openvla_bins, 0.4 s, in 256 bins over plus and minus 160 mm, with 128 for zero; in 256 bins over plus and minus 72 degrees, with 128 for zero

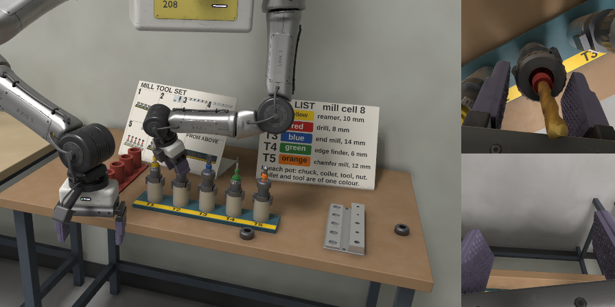R -260 150 905, -6 93 37, -100 -5 -4, 94. L -158 41 1448, 26 76 59, 63 33 -70, 50. Base. Camera 736, 6 -92 -38

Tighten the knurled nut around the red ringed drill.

128 128 128 128 128 128 255 135 129 126 133 52 97 136 128 128 128
